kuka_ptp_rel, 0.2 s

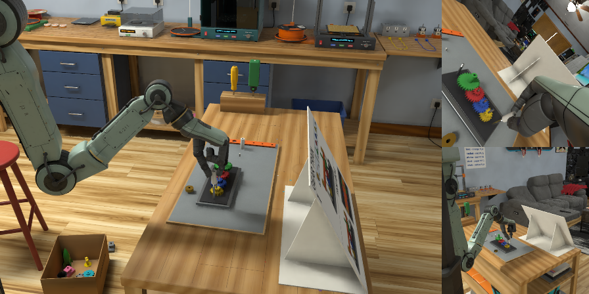R joints 19 4 128 -14 -92 2, 519 -197 122, -2 -18 -98, 87 -48 8, 1, tips 20 42 149, 22 71 150, 8 54 78, -13 51 69. Torso joints 671. Base. Camera -8 -1076 740, 47 75 -47, 85 -52 1

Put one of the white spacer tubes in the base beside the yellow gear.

PTP_REL {A1 0.06, A2 -0.25, A3 -0.20, A4 0.05, A5 0.42, A6 0.06}
GRIP(0.0)
